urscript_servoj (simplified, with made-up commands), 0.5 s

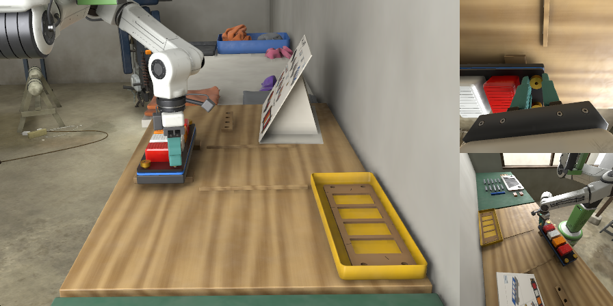R joints -99 99 117 125 -81 -63 134, 553 218 77, 0 0 -100, 35 -94 0, 25. Torso joints 473. Base. Camera 937 -939 533, -20 92 -35, 98 20 -3
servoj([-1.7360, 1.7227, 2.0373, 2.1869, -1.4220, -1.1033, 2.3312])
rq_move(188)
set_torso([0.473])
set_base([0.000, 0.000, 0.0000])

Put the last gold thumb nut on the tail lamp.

servoj([-1.7298, 1.7414, 2.0541, 2.1827, -1.4379, -1.0727, 2.6326])
rq_move(148)
